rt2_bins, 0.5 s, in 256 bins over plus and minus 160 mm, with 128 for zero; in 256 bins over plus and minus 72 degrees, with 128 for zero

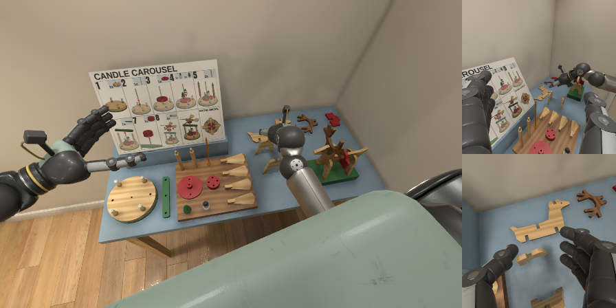R 535 -378 156, 64 -29 -71, -42 -91 0, 60, tips 0 -39 145, 23 38 146, 0 38 147, -23 39 147. L 477 96 414, 36 -93 -7, -93 -36 -5, 126, tips 0 76 145, 23 -74 147, 0 -74 147, -23 -74 147. Base. Camera 119 -26 778, 51 -20 -83, -37 -93 0

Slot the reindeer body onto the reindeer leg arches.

0 191 69 88 149 172 129 130 128 128 128 128 128 128 128 128 128 128 128 128 128 128 128 128 128 128 0 128 128 128 128 128 128 128 128 128 128 128 128 128 128 128
